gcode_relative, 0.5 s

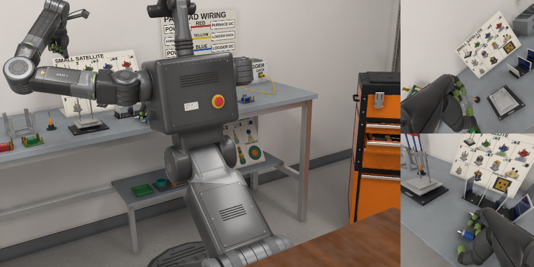R 424 44 808, -8 40 -91, 98 20 0, 32, tips 16 14 117, 16 79 118, 6 43 73, -10 40 65, -21 39 59. L 452 342 1112, 0 0 -100, -100 0 0, 18, tips 17 -24 107, 17 -70 108, 6 -43 74, -10 -40 66, -22 -39 60. Base. Camera -1227 584 1341, 85 -42 -33, -45 -89 -4

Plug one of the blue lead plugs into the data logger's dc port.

T1 G91 G1 X0.8 Y-0.6 Z-4.3 A0.1 B0.1 C0.0 S25.8
T1 M100 (thumb) 1.7 6.9 -6.1
T1 M100 (index) 1.9 -7.4 -4.6
T2 G91 G1 X0.6 Y0.3 Z-0.4 A0.0 B0.0 C0.0 S18.2
